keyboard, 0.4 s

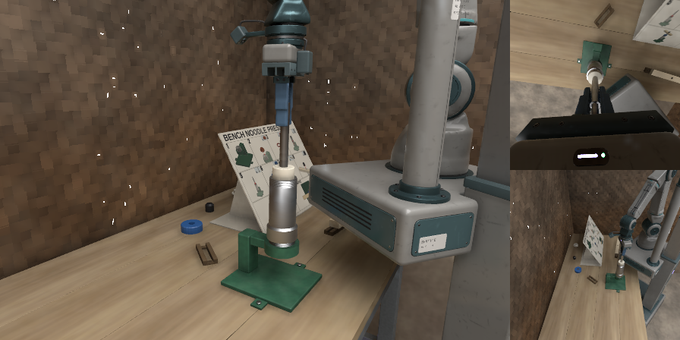R 51 58 618, 0 100 1, 34 -1 94, 15. Base. Camera 390, 0 24 97, 100 0 0

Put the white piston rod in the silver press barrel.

> f12 x15
